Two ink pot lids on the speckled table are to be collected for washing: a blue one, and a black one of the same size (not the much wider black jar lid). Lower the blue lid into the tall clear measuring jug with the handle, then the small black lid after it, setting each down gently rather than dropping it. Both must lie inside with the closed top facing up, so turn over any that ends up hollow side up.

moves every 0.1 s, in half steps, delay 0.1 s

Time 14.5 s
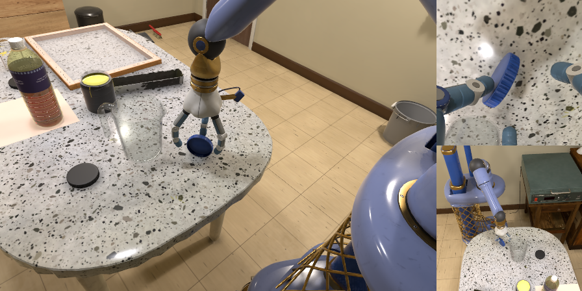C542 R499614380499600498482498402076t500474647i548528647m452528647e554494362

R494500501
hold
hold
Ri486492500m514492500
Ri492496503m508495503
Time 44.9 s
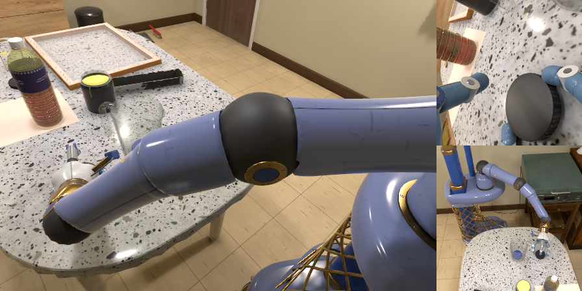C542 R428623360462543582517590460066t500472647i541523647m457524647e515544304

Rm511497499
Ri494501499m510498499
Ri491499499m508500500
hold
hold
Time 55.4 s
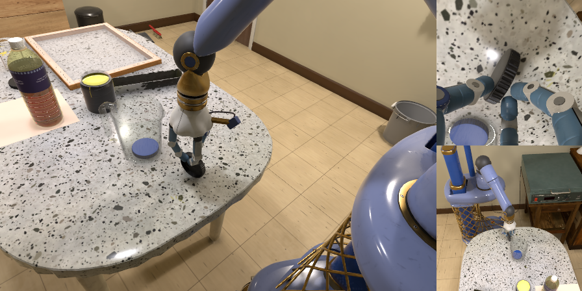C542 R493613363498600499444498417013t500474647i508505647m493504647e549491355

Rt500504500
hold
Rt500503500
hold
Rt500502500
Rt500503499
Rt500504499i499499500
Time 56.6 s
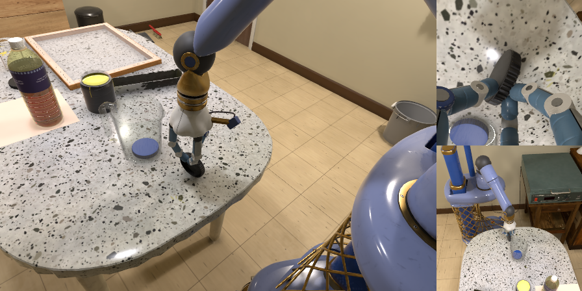C542 R493613363498600499444498417010t500478646i507505647m493505647e549491355

Rt500499501i500499500m501499500
hold
hold
Rt500501499
Rm500500499
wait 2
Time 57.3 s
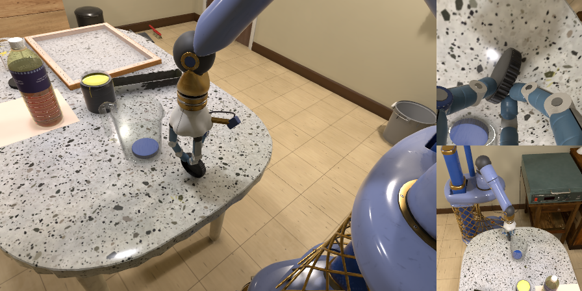C542 R493613363498600499444498417011t500477646i507504647m492504647e549491355

hold
R500492500501500498500t500500501
R499484502i500499500
R498472503503500500500
R495460504504500498500
R493446502505500496500
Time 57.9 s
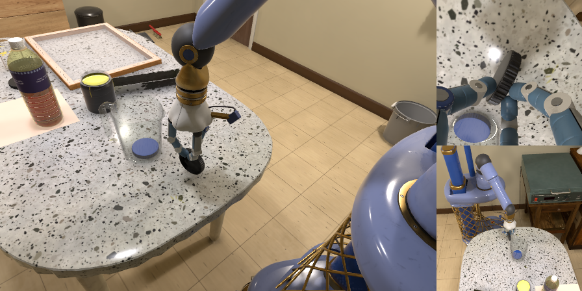C542 R493608364499600501444500417011t500476647i508504647m492504646e550488352

R493434502505500496500
R493422502505500496500
R491414506506500495500
R487410508508500493500
R484412508508500493500
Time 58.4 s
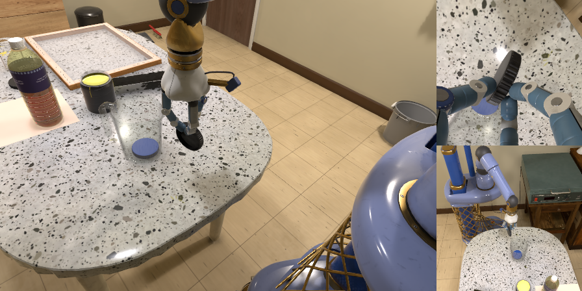C542 R490587365503600507444507418011t500476647i508504647m492504646e555479346

R473416512508500493500
R460426520508500493500
R441444528510498493500
R429464537510500493500i500499500e443554509
R422482544510500493500
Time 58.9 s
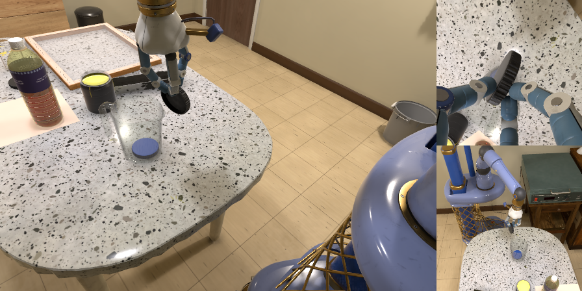C542 R478569371509599514445517418011t500476647i508504647m492504646e548484343

R419498547509500494500
R425512539508500496500
R436520532508500496500
R455524523
R471528515506500499500
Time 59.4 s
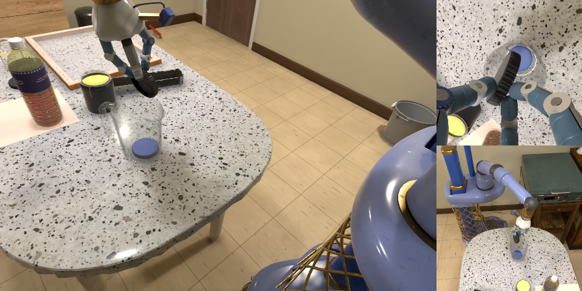C542 R461571381514597520445524420011t500476647i508504648m492504646e530509344

R484524508
R492516504
R496508502
hold
hold
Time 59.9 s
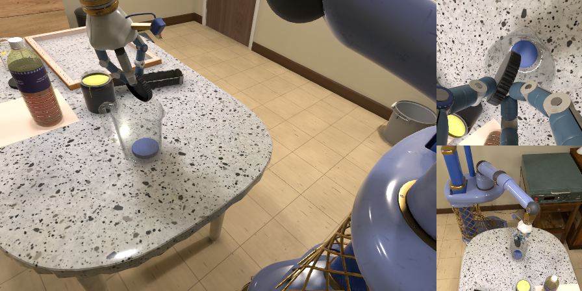C542 R459575382514597521445525420011t500476647i508504648m492504646e527514343

hold
R502506501
R502512501
R500524500
R501536498
R503548502
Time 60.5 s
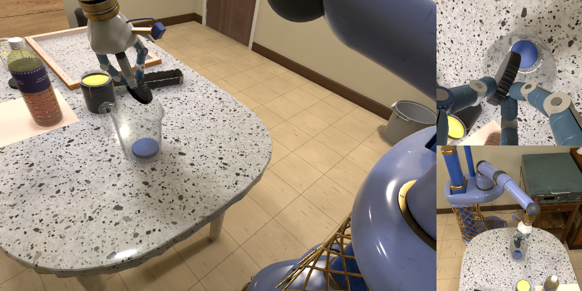C542 R459579382514597521445525420011t500476647i508504648m492504646e527514343

R506554509
R507558510
R504554508
R502546504
R500540503
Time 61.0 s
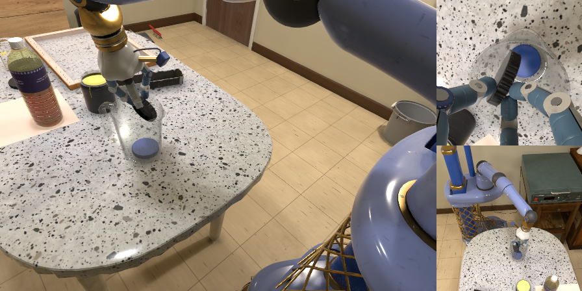C542 R460593384514597521445525420011t500476647i508504648m492504646e527518346

R502532501
R502526501
R502522501
R500520500
R500516500
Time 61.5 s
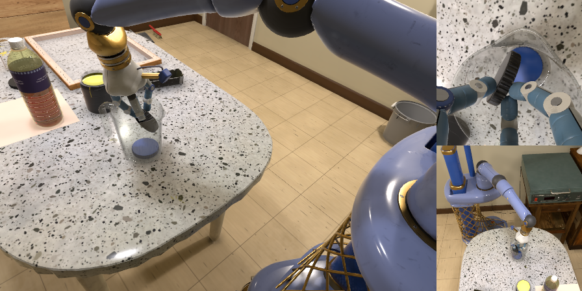C542 R461601385514597521445525420011t500476647i508504648m492504646e527521346

R501512498
R502510501
R500512500
R498512499
R500512497
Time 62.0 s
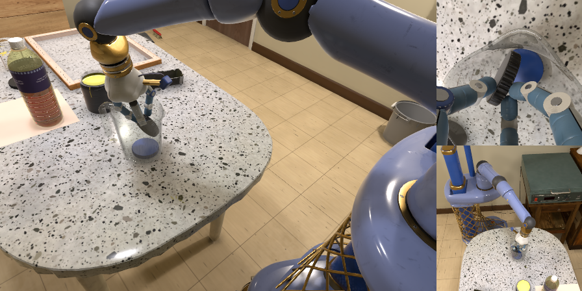C542 R461605385513597521445525420011t500476647i508504648m492504646e526522346

R500512497496500502500
R498512496495500504500
R497510498494500505500
R497510498494500505500
R498508499495500504500
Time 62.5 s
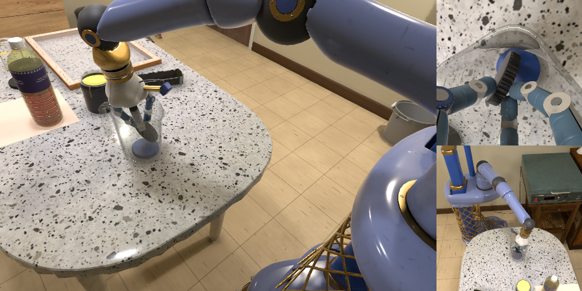C542 R460608384511598518445521419011t500476647i508504648m492504646e527523348

R498506499
R498502499499500502500
hold
hold
hold
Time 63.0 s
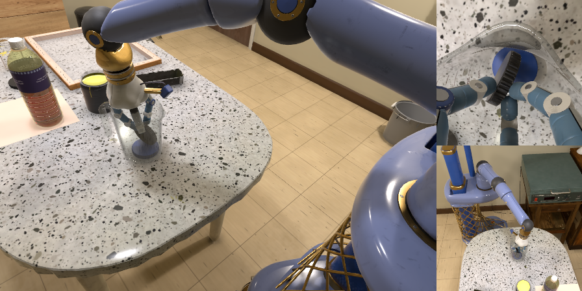C542 R460609383510598516444518419011t500476647i508504648m492504646e527523348

Rt500499500
hold
hold
Rt500499500m501500500
hold
hold
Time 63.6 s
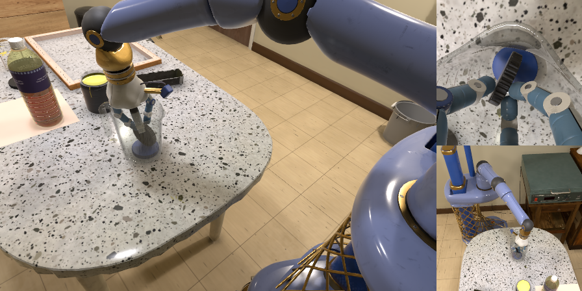C542 R460609383510598516444518419012t500475647i508503648m493504647e527523348

Rt500499500
hold
Rt500499500
Rt500499500
Rt500499500
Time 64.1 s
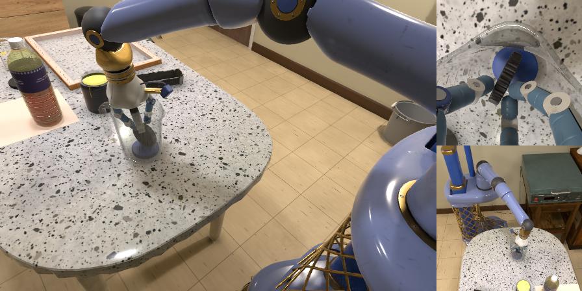C542 R460609383510598516444518419013t500473647i508503648m493504647e527523348

hold
hold
R500498500497500500500
R498498499495500504500t500499500
R497498498490500507500
R498498496486500509500
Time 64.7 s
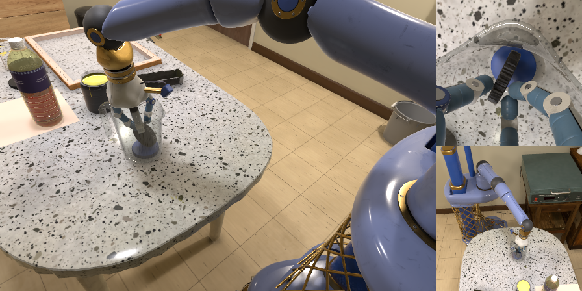C542 R459609383506599510444512418014t500472647i508503648m493504646e528523350

R498496493482500511500
R496494492479500514500
R495494494478500516500i500501500
R495494494479500514500t500501500
R496494495479500514500
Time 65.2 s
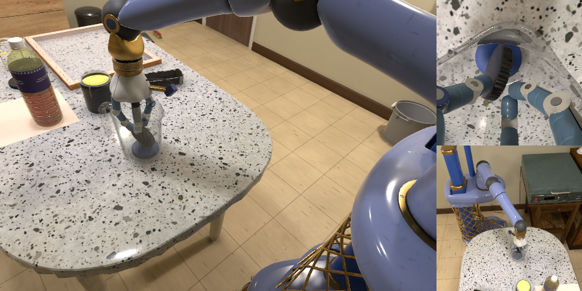C542 R457607380494600493444490418014t500472647i508504648m493504646e533521357

R496496495479500514500
R496496495480500513500
R498496496486500509500
R498498499491500506500
hold
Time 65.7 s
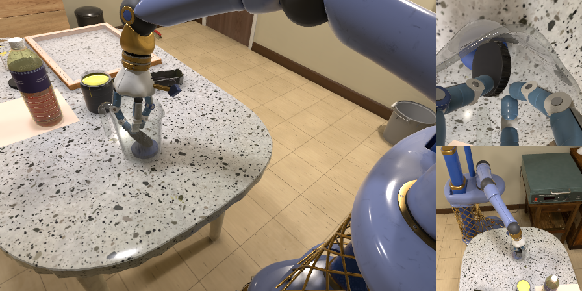C542 R456607379485597480445475420013t500473647i508504648m493504646e537521362

hold
hold
Rm500499500
hold
R503494500504500498500
R503486502509500494500
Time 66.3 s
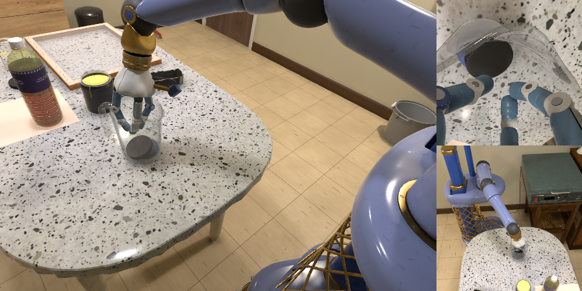C542 R456606379486597481445476420013t500473647i508504648m493504647e537521362

R505478504514494491500
R505474504516484489500
R505478504516474492500
R502486501512468494500
R503492500509464494500
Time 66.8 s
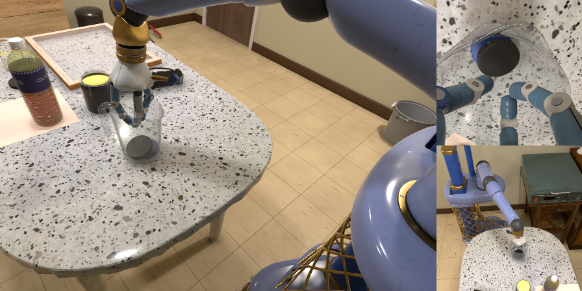C542 R458601380495599492459490410013t500473647i508504648m493504647e534518358

R502494501508462496500e498506496
R503496500510462497500
R504496501508464499500
R503494500508462499500
R503496502508462499500
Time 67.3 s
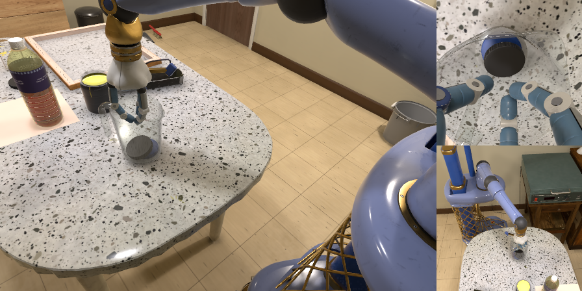C542 R459600381499600497488497401013t500473647i508504648m493504647e534518357

R503496502507462500500
R502496501507462500500
R502496501507464500500
R503498500507464500500
R503498502506462502500
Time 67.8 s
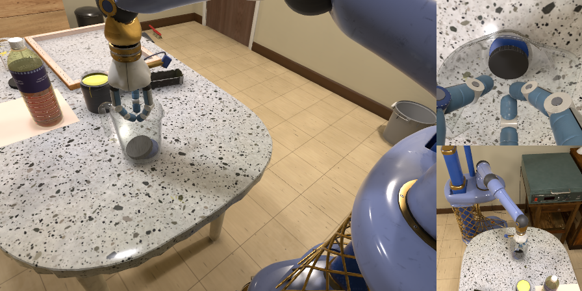C542 R459599381498600504523504403013t500473647i508504648m493504647e535514357

R503496502506462502500
R503498502506466502500
R503498500503472502500
R502496501503482502500
hold
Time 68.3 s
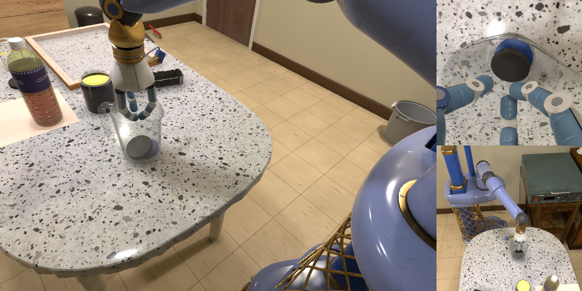C542 R460599382495600508551509415013t500473647i508504648m493504647e538511358

hold
hold
Rt500504500i500500501m500501501
Rt500520500i501502503m498501504
Rt500540495i500503504m498501505
Rt500550486i505508506m492504507
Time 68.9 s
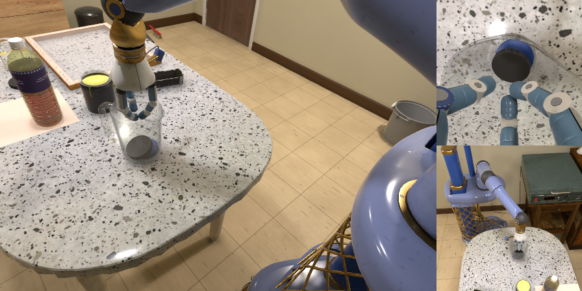C542 R460598382494600508553510416008t500484648i509505650m491505649e538510358

Rt500539484i501505504m497501504
Rt500523487i500502502m499499501
Rt500508494m500500501
Rt500505496i500501500m499501501
hold
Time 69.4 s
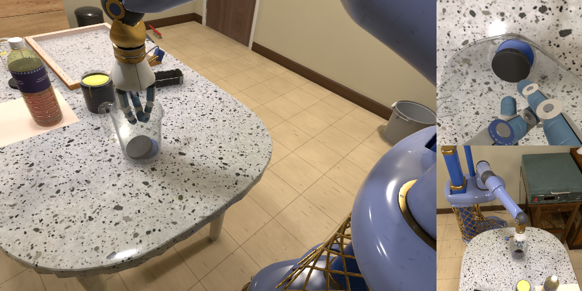C542 R460598382494600508553510415026t500530633i512512655m486508655e538510358

R498506503496500499500
R493514510491500496500
R492530511
R491546508500500503500
R494552505505500506500
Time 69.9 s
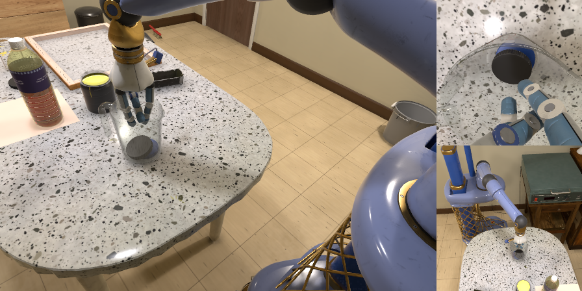C542 R458603384496600504553505415029t500533630i512513655m485508656e535518359

R498552503
R497544500502500504500
R498532499
R501522498
R500514500
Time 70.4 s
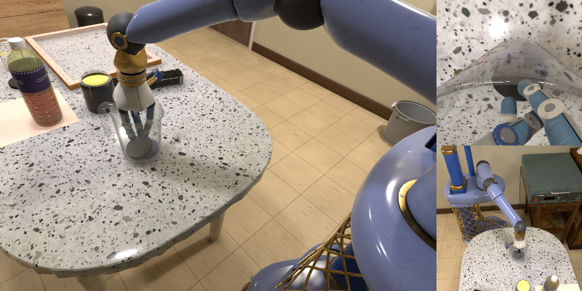C542 R458615384493600506552509415029t500533630i512513655m485508656e534522359

R500506500
hold
R500500500
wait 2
R500500500
R502504501501500498500
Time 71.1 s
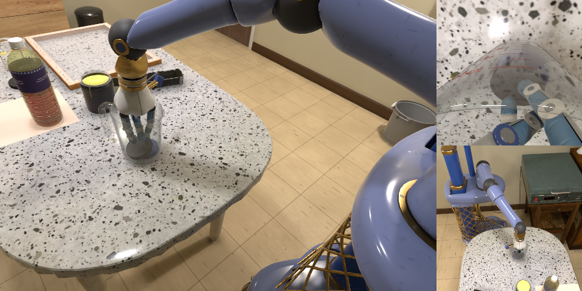C542 R457616384493600506552509415029t500533630i512513655m485508656e534523359

R502508501
R502508501
R503506502501500498500
R504506501
R503504500
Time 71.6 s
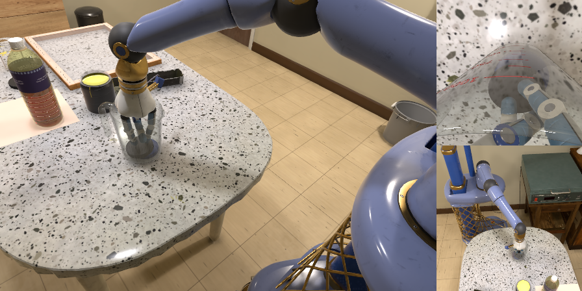C542 R458618385494600507553509415029t500533630i512513655m485508656e534524359

R502502501
R500502503
R500504500501500498500
R500500500500500500500
R500500500500500500500i501499501
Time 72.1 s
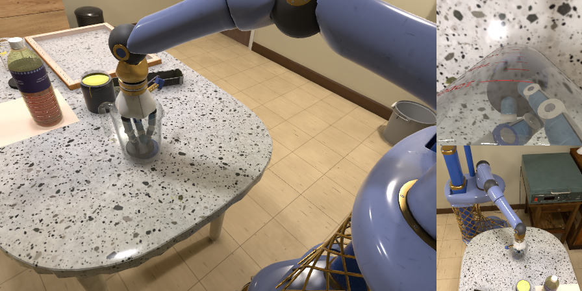C542 R458618385494600507553509415029t500533630i512512655m485508656e534524359

hold
Rm499500500
Ri502501500
R500500500i501501500
hold
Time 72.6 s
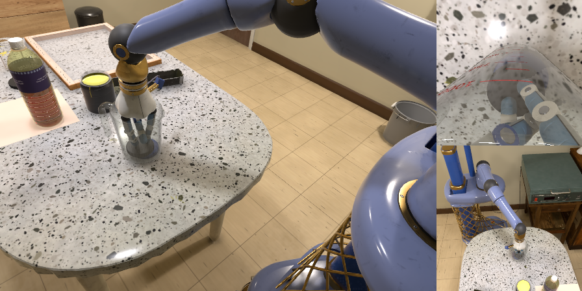C542 R458618385494600507553509415029t500533630i512512655m485508655e534524359

hold
R502500501501500498500
R503500502502500497500
R505502504504500495500
R505502504504500495500
R505500504504500495500m501500500
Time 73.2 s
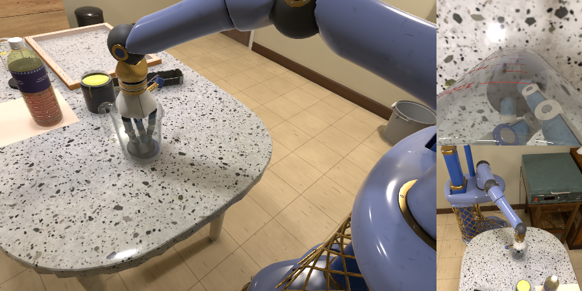C542 R459618385497600509553509416029t500533630i513512655m484508655e533525358

R505500504504500495500
R505502504504500495500
R503502502
R503500502502500497500
R503500502
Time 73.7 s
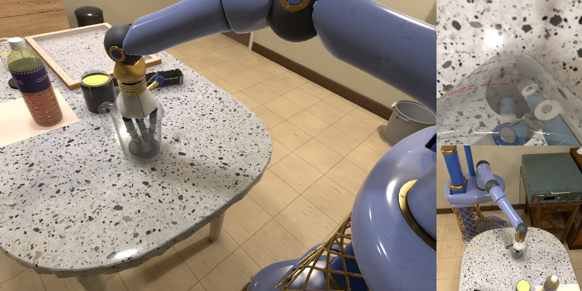C542 R460618386500599511553510416030t500533630i513512655m484508656e532525357

hold
hold
R500498500m502500499
R500496500
R498494499499502504500
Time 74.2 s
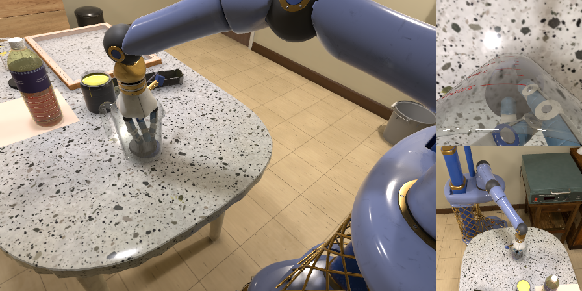C542 R460618386501599512553510416028t500533630i513513656m486508655e532525357

R495492496497502508500m499501500
R492492494494502511500
R490494493492500511500m499500501
R492496494494500508500
hold
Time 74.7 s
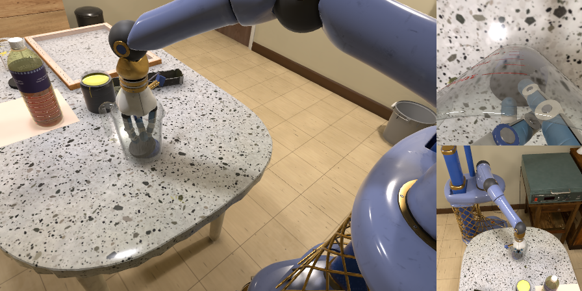C542 R458616385493599508551510415030t500533630i513513656m484508656e534522359

hold
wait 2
R497500500499500502500
R496502499498500503500
R498506499
R503508500
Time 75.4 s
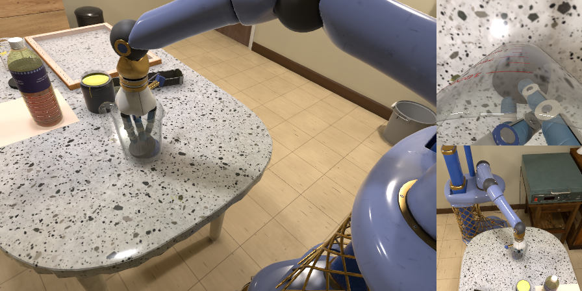C542 R458617385492599506551510415029t500533630i513513656m485508656e535523360

R504506501
R502504501501500498500
R500502500
R501502498
R503502500
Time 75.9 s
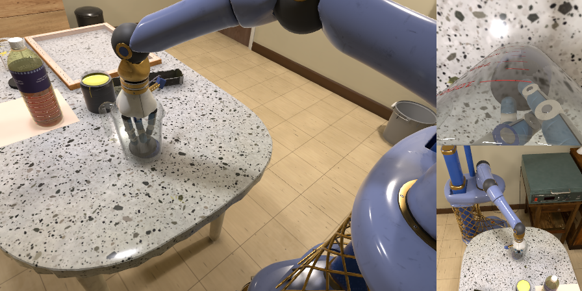C542 R458618385492599507551510415029t500533630i513513656m485508656e534523360

hold
R500502500
R500500500
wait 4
Ri500499500
hold
R502500501501500498500
R503500502502500497500
R503500502502500497500
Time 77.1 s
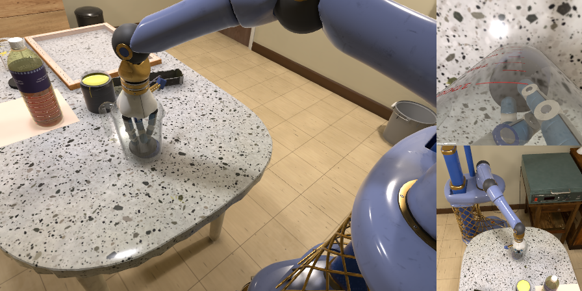C542 R459618385493599507551510415029t500533630i512512655m485508656e534523359

R503502502502500497500i501500500
R504502505504500498500
R504502505504500498500i501501500m498501500
R505502504502500497500
R505502504502500497500
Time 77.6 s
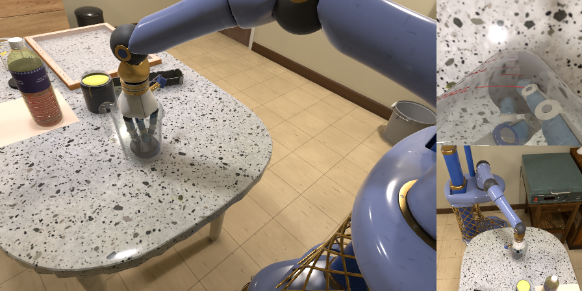C542 R460618386495599510552511415029t500533630i512512655m484508656e534523358

Rm502500499
R503502502
R502502501501500498500m504500499
hold
hold
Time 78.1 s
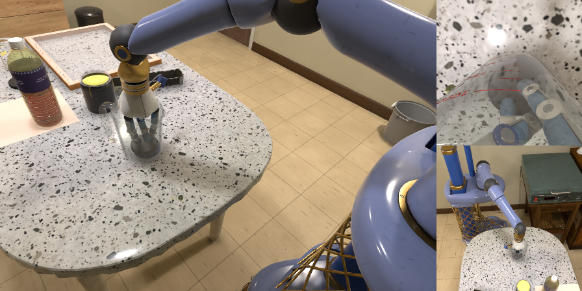C542 R460618386497599511552511415030t500533630i513512655m484508655e533523358

R500498500
R500494500m502500500
R497484498500498500500
R495474494497498500500m500500501
R492464494496498502500m499500500
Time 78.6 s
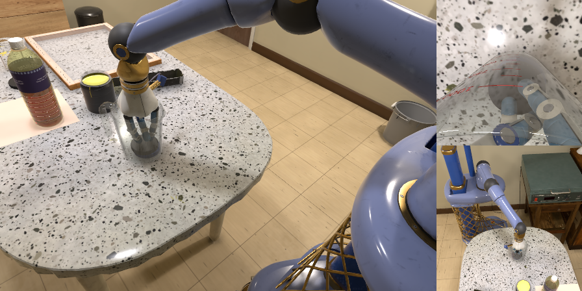C542 R460616386497599511552511415029t500533630i513512655m486508655e534522358

R492454497498500503500
R497442498498500503500m498501500
R500432497m497502501
R500426500499500502500m496502501
R502422501m496502501
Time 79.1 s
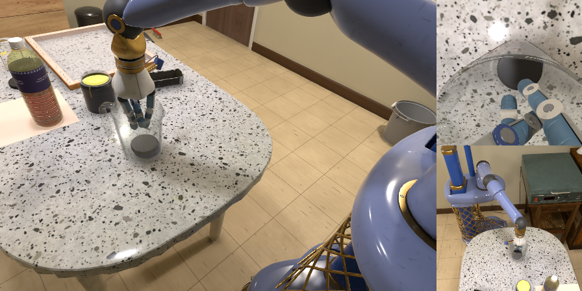C542 R458599385494599509552511415028t500533630i513512655m486507656e536513357

R500414500
R498408499
R497410498m497502500
R502418497
R513430492
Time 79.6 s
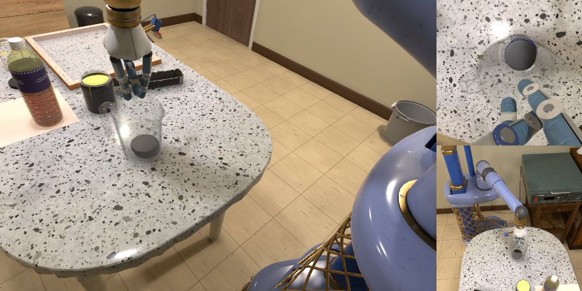C542 R458578385494599509552511415029t500533630i513512655m485508656e539504354

R525438487m498501500
R536450482
R539462482
R526480489m496502501
Rm496502501
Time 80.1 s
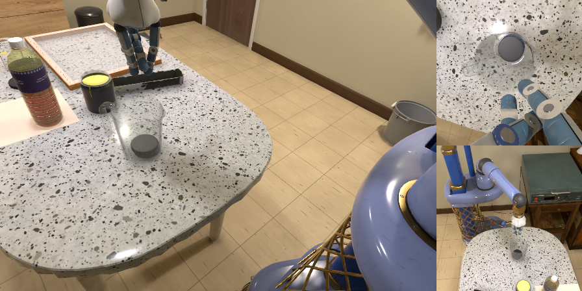C542 R466564381493599509552511415026t500533630i513512655m489506655e547492353

R500500500
Rm496502501
Rm500500499
Rt500485511i509504501m492505501
Rt500454524i528514501m473516501
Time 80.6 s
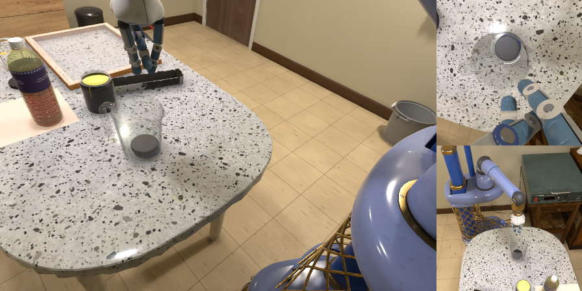C542 R466564381494599508552510415027t500533631i513513655m488506655e547492353

Rt500424524i543521497m455527498
Rt500406506i548524491m448531491
Ri536518490m461523490
Rt500464492m476514490
Rt500484494
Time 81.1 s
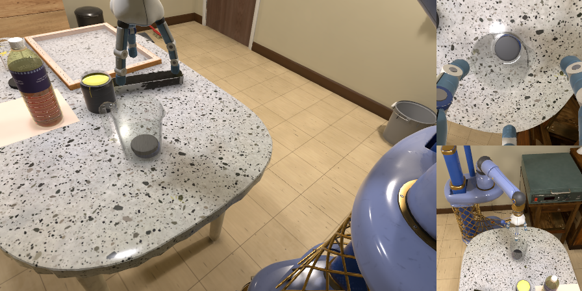C542 R466565381494599508552510415136t500426650i568540648m435538650e547492353

hold
hold
hold
hold
hold
